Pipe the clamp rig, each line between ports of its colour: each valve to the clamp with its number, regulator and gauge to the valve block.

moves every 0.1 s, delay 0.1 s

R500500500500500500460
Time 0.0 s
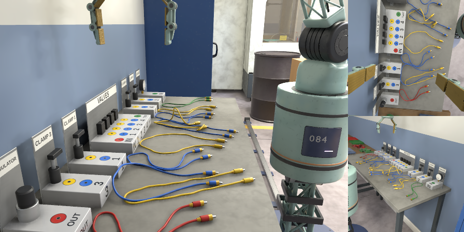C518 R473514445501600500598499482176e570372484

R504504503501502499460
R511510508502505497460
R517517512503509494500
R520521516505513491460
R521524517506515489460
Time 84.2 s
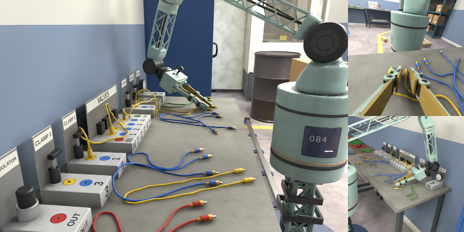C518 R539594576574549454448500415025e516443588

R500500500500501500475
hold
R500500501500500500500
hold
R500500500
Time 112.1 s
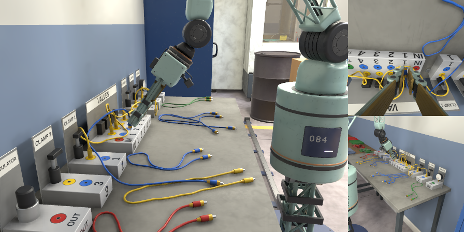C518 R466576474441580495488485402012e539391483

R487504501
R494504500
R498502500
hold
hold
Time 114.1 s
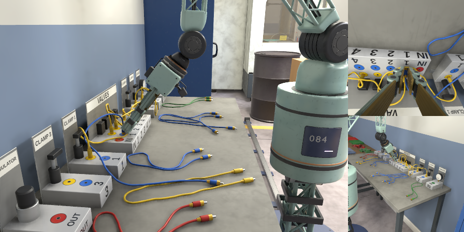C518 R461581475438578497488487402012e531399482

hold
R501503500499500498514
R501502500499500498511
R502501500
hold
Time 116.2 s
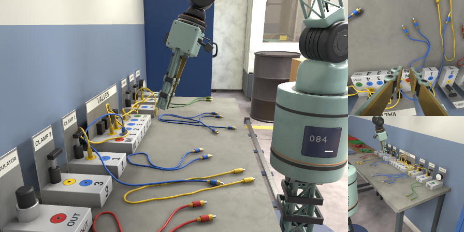C518 R493559464469594489475480405023e568372488

R514502459493499480500
R513505462493499480500
R513504464493498480500
R512504466493498480529
R511505468493499480500
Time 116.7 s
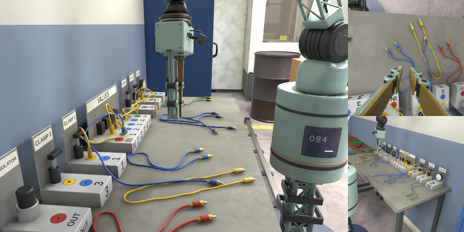C518 R501561444502598481470482406023e560378482

R511507468493499480500
R510510469494498480500
R511512470494498480500
R511514472494498480500
R511515475494499480500
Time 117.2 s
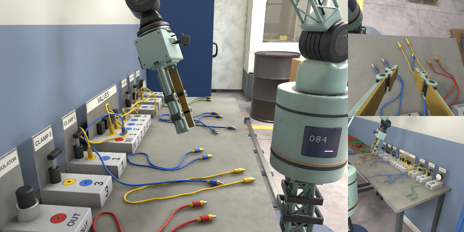C518 R507564428534590475467486407052e543391474

R511516476495499480500
R511518477496499480500
R512521479496498479500
R513523483496499480500
R513523488496500481500
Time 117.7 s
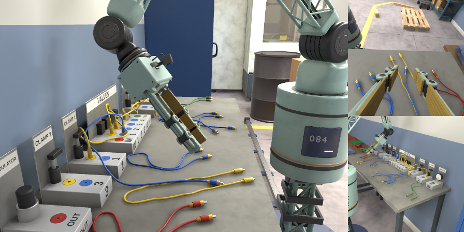C518 R513573416563573472467493406052e523414464

R513520492497500483500
R510518495498500486500
R508515496498500489500
R506512498499500493500
R505510499
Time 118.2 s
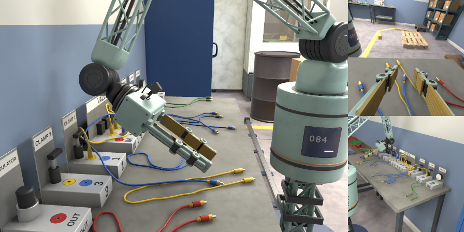C518 R518582412580552472467499406052e508436458

hold
R501502500
hold
hold
R502506499500502500473
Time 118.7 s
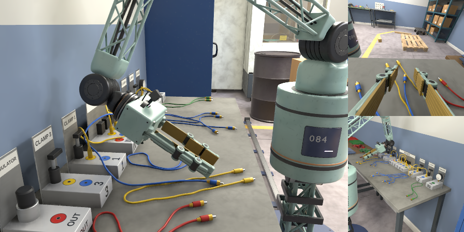C518 R520585412582550471467500406052e506440457

R504513498500503500500
R504516498
R503514499500502500500
R501510499
R501507500
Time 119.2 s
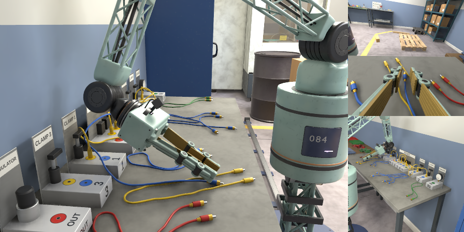C518 R521591411581550469464500407025e504444457

R501503503
R502502506
R500503505
R497506502
R497505501
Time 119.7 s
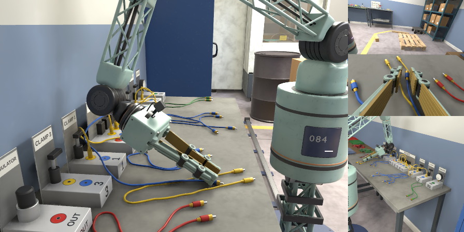C518 R522593412581550468463500407025e504445458

hold
hold
R500501500500500500475
hold
hold
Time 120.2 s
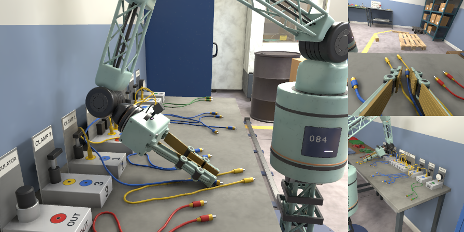C518 R521594413581550468464500407025e503446458

hold
hold
hold
hold
hold
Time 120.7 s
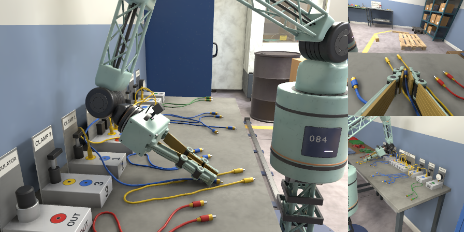C518 R521594413581550468464500407012e503446458

R499489500500501503500
R497477501499501506500
R495468504499503512500
R493468505499504516500
R491469507499504518500
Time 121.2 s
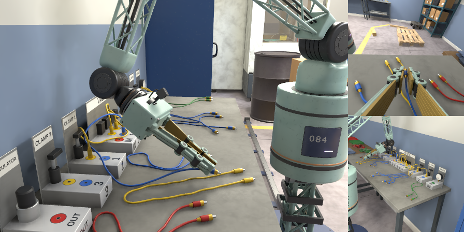C518 R520585413574558465461494408012e508435461

R487472507499504520500
R485474508500504520500
R484475509500504520500
R483478509501503520500
R482480508502503520500
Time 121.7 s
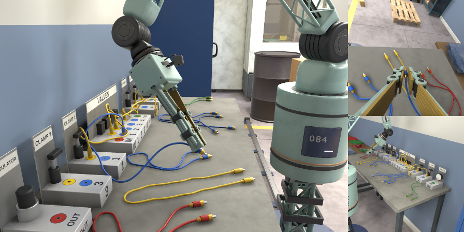C518 R512571418547578458458478412012e528405471

R481482507503503520500
R481483507503503521500
R480485507503502521500
R479488506505502521500
R477491505506501520500
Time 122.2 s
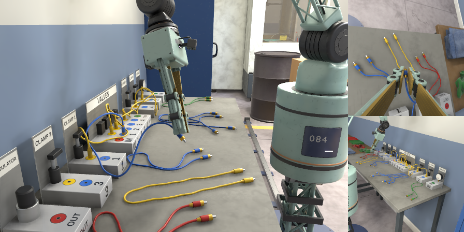C518 R502562422514590459464466413012e547387477

R476493505507501520500
R474497506507501520500
R474500506508501520500
R473505506510500520500
R474507505511500519500
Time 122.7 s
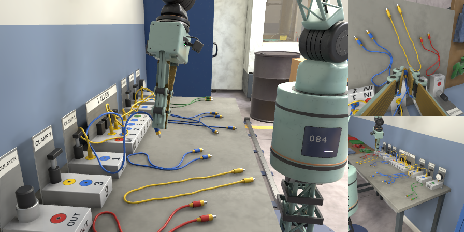C518 R489560425483594470475466409012e559380476

R478509502509500515500
R486509502507500510500
R490508502506500508500
R490507501506500506500
R490509501506500505500
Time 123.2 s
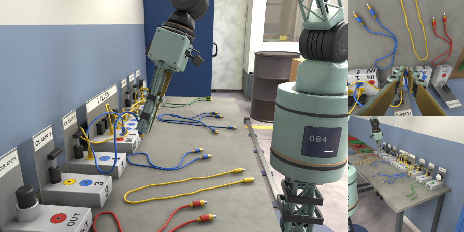C518 R480564427464592482482474405012e560381468

R488510502506500506500
R481513500508499510500
R475520501511499512500
R467522502510499510500
R464519503506500507500
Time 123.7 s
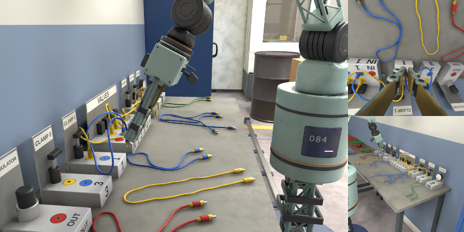C518 R470571428452588494487486402012e554388460

R467515503
R472510501
R481505500
R488503500
R494502500500500501500
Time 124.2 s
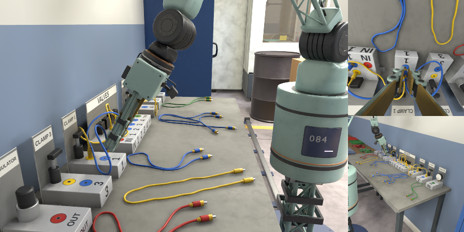C518 R456577429449586497487488402012e544397456

R498500500
hold
hold
R499501500
R499503500502500499500
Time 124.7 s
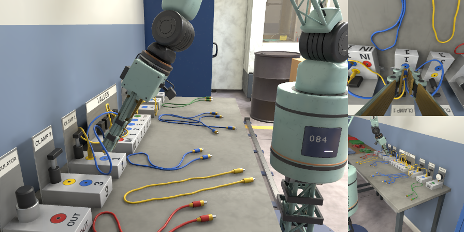C518 R455577429448585497487488402012e543397456

R499505500503500499500
R500506499503500499500
R500506500
R500505500
R499505500
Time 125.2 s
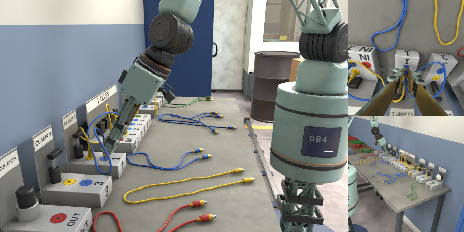C518 R455579429449586500487492401012e542399454

R499506500
R499508500
R499509500
R499509499
R499508499
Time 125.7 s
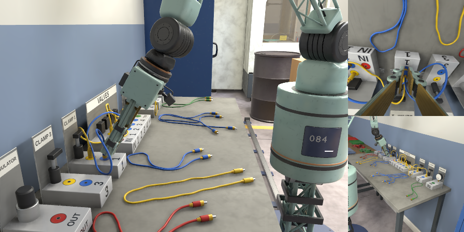C518 R455581429449586500487492401012e541401453

hold
hold
R500504500500500499514
R500503500500500499512
hold
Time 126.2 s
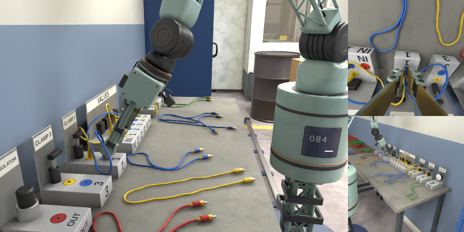C518 R455581429448586500487493401012e540401453

hold
hold
hold
hold
R506489500
R514478500499500500500
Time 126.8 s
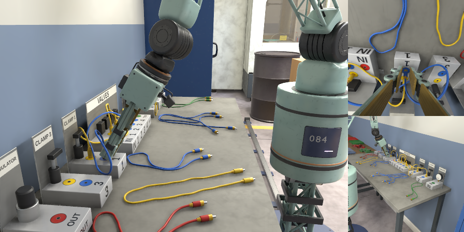C518 R455582429449586500487492401024e540402453

R523466499497499499500
R528464498495498496500
R531466497491497492500
R532470496487495489500
R533478497487494486500
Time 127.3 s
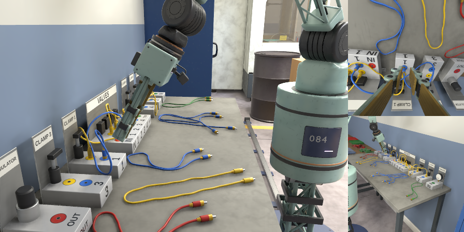C518 R466566428452588493489485402024e554388461

R536482497487494485500
R537489496489494483500
R538496497490493482500
R537500498492493481500
R535501497494493480500
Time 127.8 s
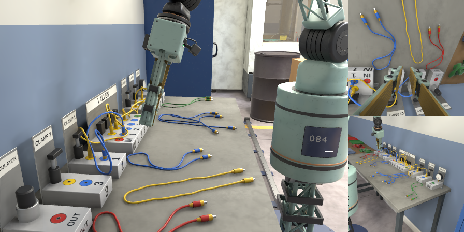C518 R484558426476593471493469405024e561378475

R534502497496492479500
R532504498497492480500
R532505499498492480500
R530506498499491480528
R529509497501491480500
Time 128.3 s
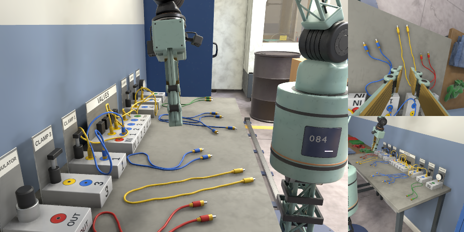C518 R500559425506593464493465407024e555381478

R528510497502491480500
R527512498503491481500
R525513499504491482500
R526513499505490482500
R525513499506490482500
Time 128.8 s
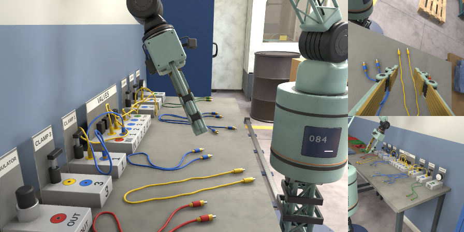C518 R516564424543586472497471404052e542392471

R522515500507490483500
R521516500508490484500
R519517498508489485500
R518517498509489485500
R517518498510490486500
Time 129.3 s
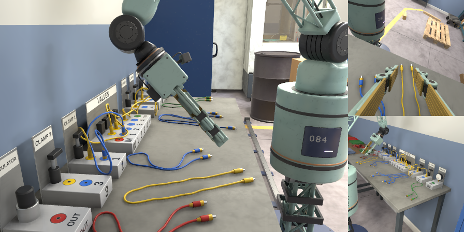C518 R528571423568573492508482402052e529410457

R516518498510490486500
R514517498510490488500
R512516498509491489500
R510514499508493492500
R507512500506495494500
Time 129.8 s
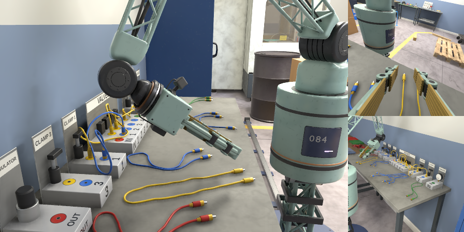C518 R535580422581556517523496403052e521431440

R505509500
R504508500501499498500
R503505500
hold
hold
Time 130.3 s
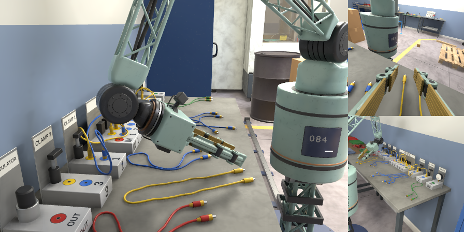C518 R538585422584549524527500404052e518440434

hold
R500509502500501501474
R501518503
R501522502500501500500
R500519501
